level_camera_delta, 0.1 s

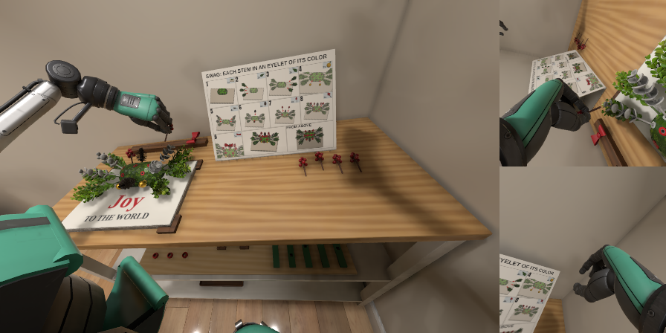R 180 -25 456, 20 86 47, 35 -51 79, 11, tips 15 29 124, 15 65 125, 6 44 74, -10 40 66, -21 39 59. L -295 215 461, 7 87 49, -99 0 15, 0, tips 15 -38 124, 17 -52 126, 7 -44 68, -9 -41 60, -21 -40 55. Base. Head 34 28. Camera 1171, -10 66 75, 99 16 0

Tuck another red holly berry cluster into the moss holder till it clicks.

R500500500500500500501t500500500i499500500m500499499r500500499l500500500 L454526513503502501500t501494498i501506498m500500500r500501501l501501501 B500500500
